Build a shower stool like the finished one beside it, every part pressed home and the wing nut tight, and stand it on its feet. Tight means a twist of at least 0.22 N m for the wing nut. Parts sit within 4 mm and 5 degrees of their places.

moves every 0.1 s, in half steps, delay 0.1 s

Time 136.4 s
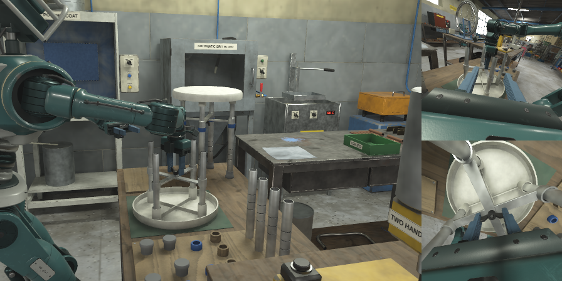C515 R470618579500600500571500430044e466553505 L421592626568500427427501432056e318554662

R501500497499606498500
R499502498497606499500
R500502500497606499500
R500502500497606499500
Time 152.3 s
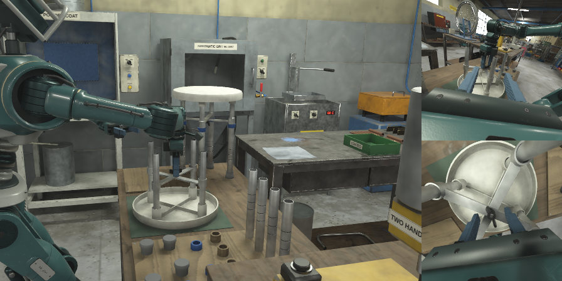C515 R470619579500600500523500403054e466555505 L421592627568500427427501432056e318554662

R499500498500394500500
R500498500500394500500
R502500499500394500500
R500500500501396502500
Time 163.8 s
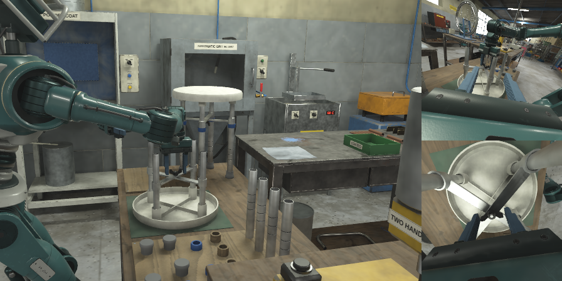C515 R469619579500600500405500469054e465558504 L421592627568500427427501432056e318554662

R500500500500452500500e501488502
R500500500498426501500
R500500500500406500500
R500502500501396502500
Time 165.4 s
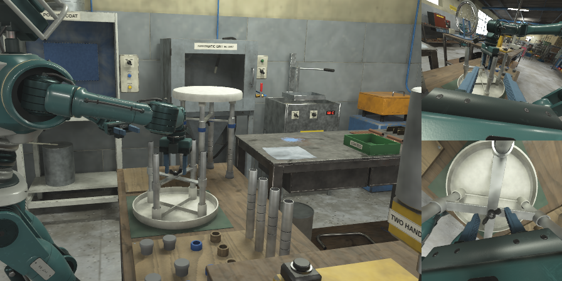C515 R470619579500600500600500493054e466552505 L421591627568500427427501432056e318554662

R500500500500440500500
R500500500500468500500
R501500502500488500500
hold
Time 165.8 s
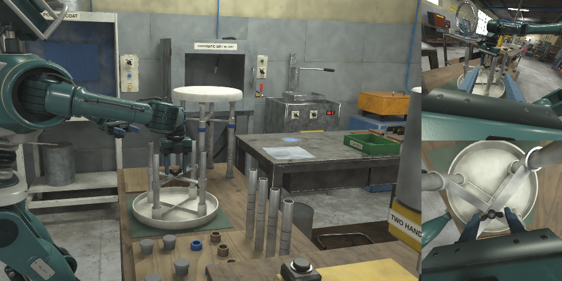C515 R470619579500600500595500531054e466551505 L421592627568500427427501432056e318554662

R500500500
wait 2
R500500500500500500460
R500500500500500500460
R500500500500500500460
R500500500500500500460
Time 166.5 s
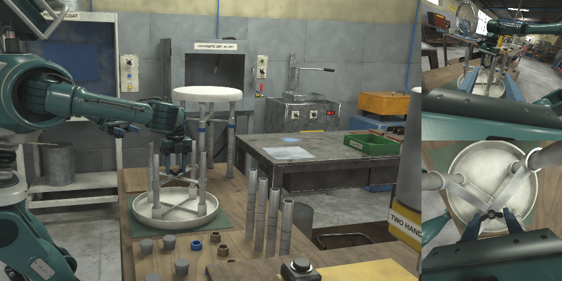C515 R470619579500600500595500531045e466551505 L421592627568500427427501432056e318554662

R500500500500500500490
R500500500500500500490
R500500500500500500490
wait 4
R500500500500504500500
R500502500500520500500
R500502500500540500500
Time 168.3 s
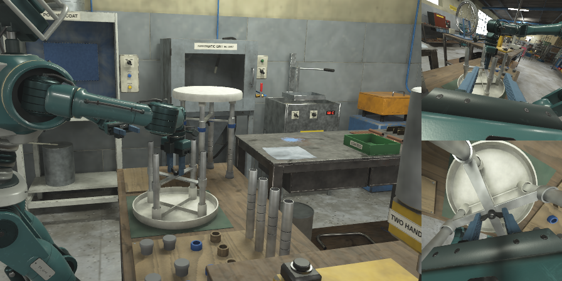C515 R470619579500600500576500435044e466553505 L421592627568500427427501432056e318554662

hold
hold
R499500498500510500500
R499500498500518500500
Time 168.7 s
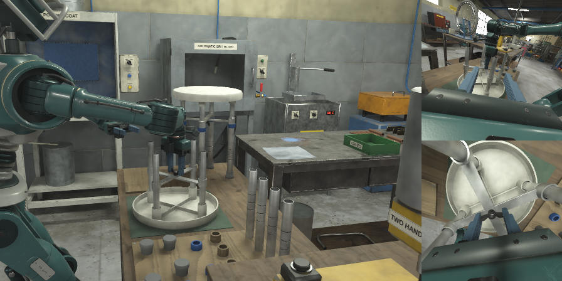C515 R470619579500600500574500433044e466553505 L421592627568500427427501432056e318554662

R499500498500520500500
R499502498500520500500
R499502498498514501500
hold
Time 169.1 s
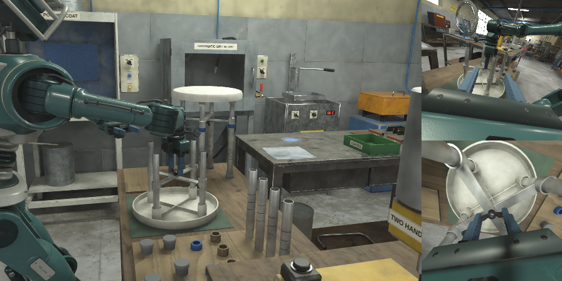C515 R470619579500600500566500425044e466553504 L421592627568500427427501432056e318554662

hold
R499502498500504500500
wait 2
R499502498500504500515
R499502498500502500508
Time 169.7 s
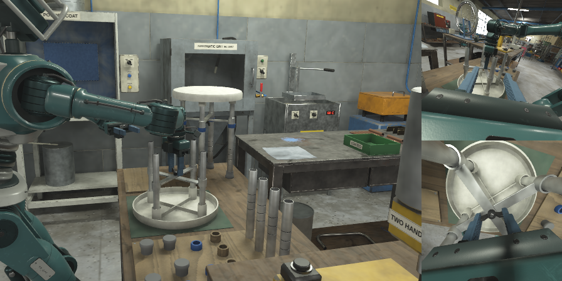C515 R470619579500600500565500424044e466553505 L421592627568500427427501432056e318554662

R500500500500502500500
hold
hold
hold
R500492500
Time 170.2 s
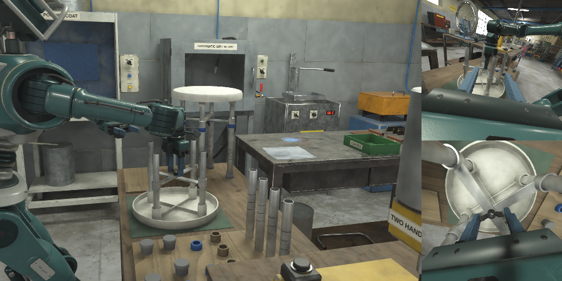C515 R470619578500600500564500423052e466553504 L421592626568500427427501432056e318554662

R501480502
R501464502
R500450500
R499434498
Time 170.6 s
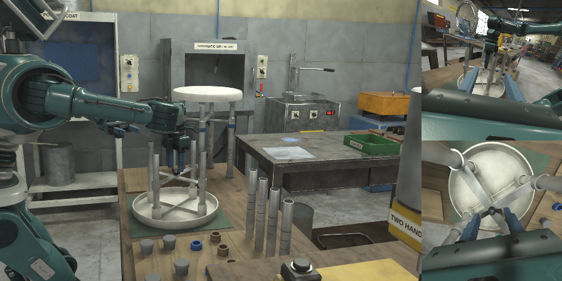C515 R470613579500600500564500423052e467551504 L421592627568500427427501432056e318554662

R497418499
R500410500
R501412497
R505426484501500497500
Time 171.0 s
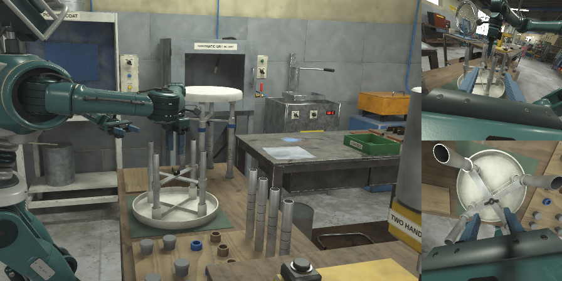C515 R470596578500600500564500423052e468544503 L421592627568500427427501432056e318554662

R511444465503500494500
R518466445509502491500
R526486430511502487500
R528498420512502485500
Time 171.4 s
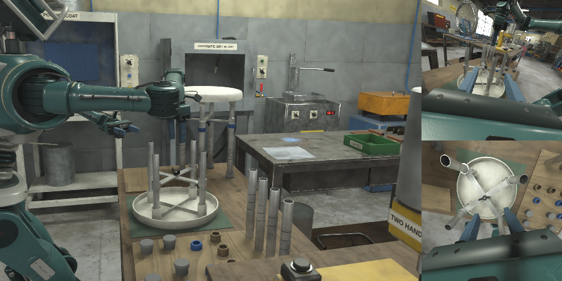C515 R473585570506600504564500423052e469539495 L421592627568500427427501432056e318554662

R526500416512502485500
R526498416512502485500e477496397
R525498414512502485500
R526498416512500485500
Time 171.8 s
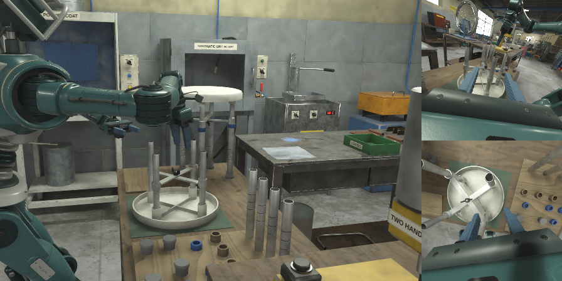C515 R479585552518597514562500422052e466539472 L421591627568500427427501432056e318554662

R528500415510502485500
R528498413510502485500
R526496412512502485500
R526500416512502485500
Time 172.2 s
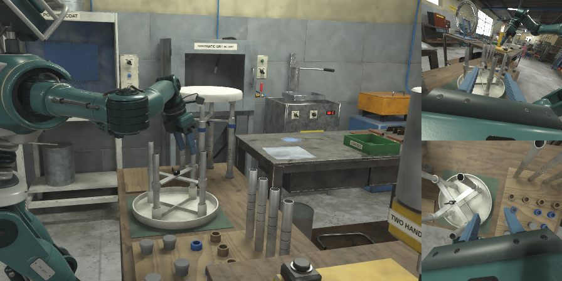C515 R484584533529593522562500421052e456539451 L421592627568500427427501432056e318554662

R526508425512502485500
R524520435512502485500
R518530445510502485500
R512542455508500489500
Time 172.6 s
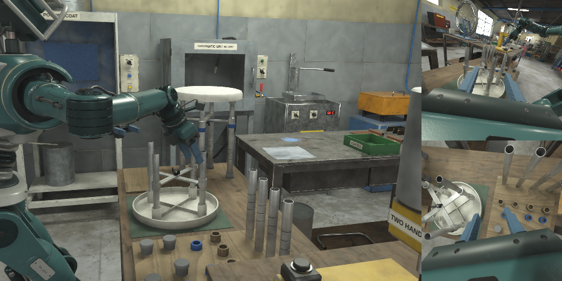C515 R490587518540587530560500420052e440537434 L421592627568500427427501432056e318554662

R510552463
R506566469
R505576479
R501586488
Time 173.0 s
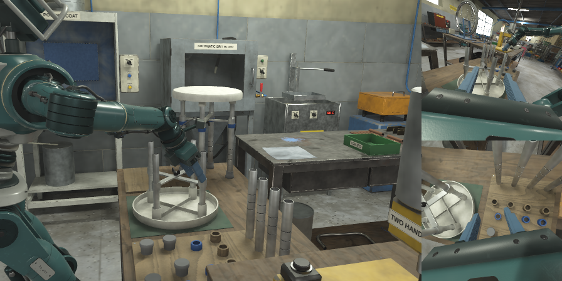C515 R492599510542585532561500420052e433536428 L421592627568500427427501432056e318554662

R500592496
R500594500
R499594503
R498590501
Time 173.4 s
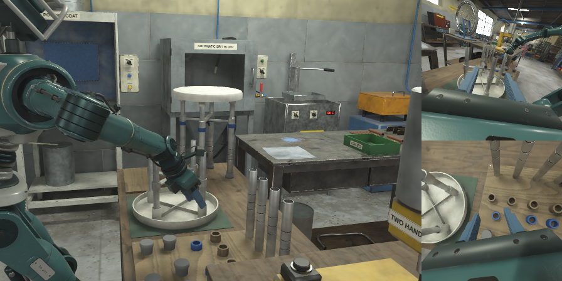C515 R492619510542585532561500420052e438538431 L421592627568500427427501432056e318554662

R500588500
R503582501
R501572502
R500558500e522520525
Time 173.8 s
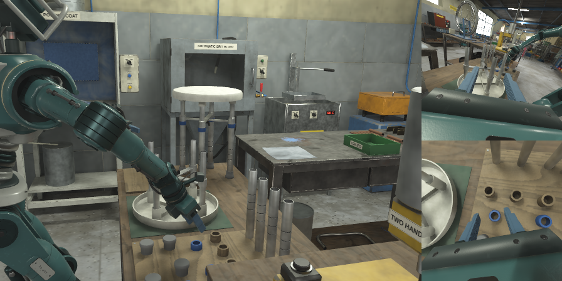C515 R492639510542585532561500420052e445546439 L421592627568500427427501432056e318554662

R499542498
R503522501
R499510498
hold
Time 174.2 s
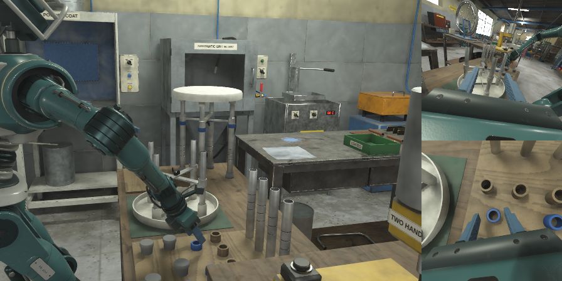C515 R492646510542585532560500420052e447548441 L421592627568500427427501432056e318554662

R500500500
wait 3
R502506499
R504512498
R502516499
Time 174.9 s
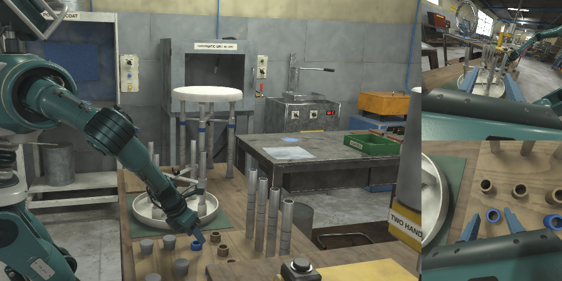C515 R492646510542585532560500420052e448548442 L421592627568500427427501432056e318554662

R498520501
R498518501
R500516500
R502510499
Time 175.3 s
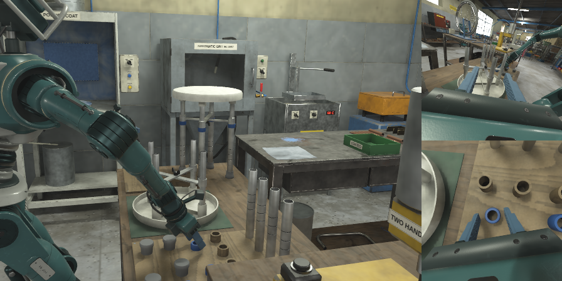C515 R492650510542585532561500420052e448550443 L421592627568500427427501432056e318554662

hold
R500502500
hold
hold
hold
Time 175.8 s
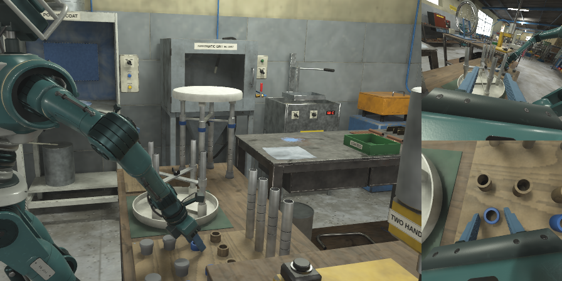C515 R492651510542585532560500420052e449551444 L421592627568500427427501432056e318554662

R500500500500502500460
R500500500500502500460
R498500501500500500460
R498500501500498500462
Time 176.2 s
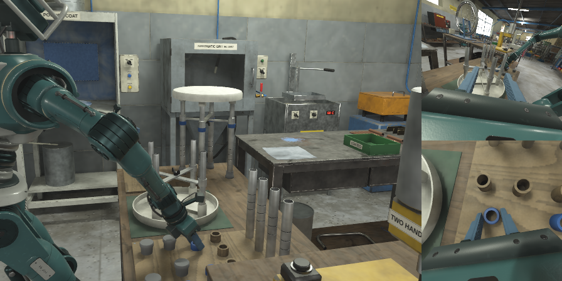C515 R492651510543585532560500420034e449551444 L421592627568500427427501432056e318554662

R500500500
hold
hold
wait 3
R500486500
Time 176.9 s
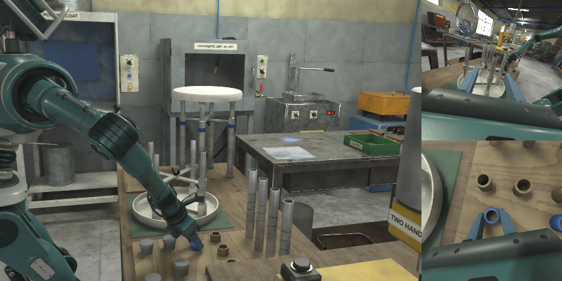C515 R492651510542585532560500420033e449551444 L421592627568500427427501432056e318554662

R500472500
R501454502
R501440502
R499424503
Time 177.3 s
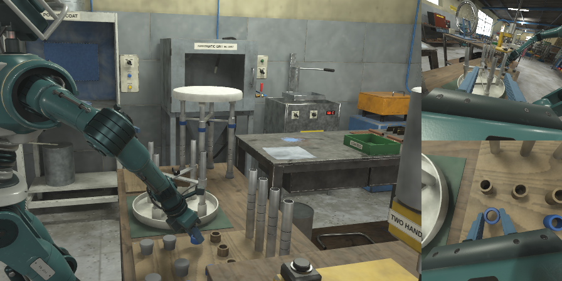C515 R492644510542585532560500420033e447548441 L421592627568500427427501432056e318554662

R498412501
R498404501
R499404503
R499408507
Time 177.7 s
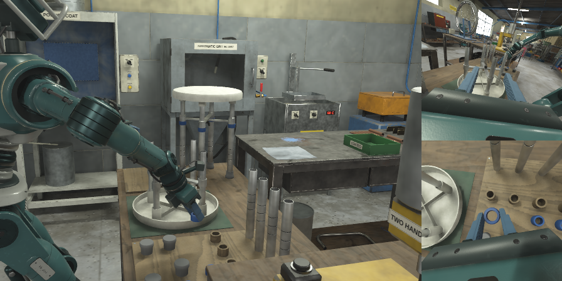C515 R492625510542585532560500420033e442541435 L421592627568500427427501432056e318554662

R498414510
R499424516
R501432522
R500438530
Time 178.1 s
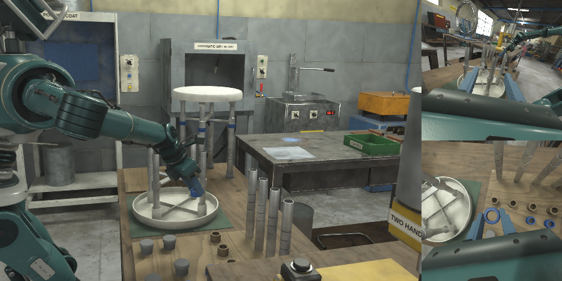C515 R492607513542585532560500420033e437537431 L421592626568500427427501432056e318554662

R498442535
R497448542
R496452552
R496460561
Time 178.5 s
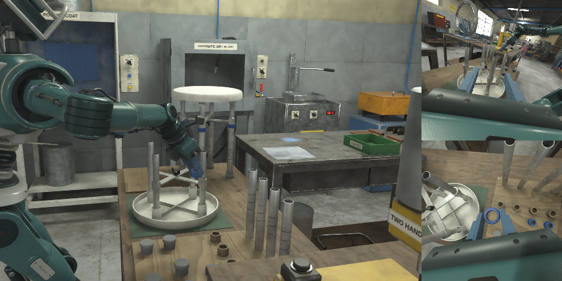C515 R491595521542585532560500420033e440538433 L421591626568500427427501432056e318554662

R495468568
R495474573e555504557
R497482579
R498486585
